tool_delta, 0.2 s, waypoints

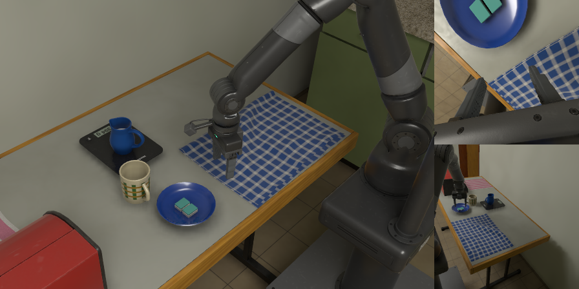R 60 953 1018, 1 100 0, -41 1 91, 71. Camera 1077, 3 66 75, 100 -5 0

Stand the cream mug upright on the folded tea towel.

R554525469500500530535
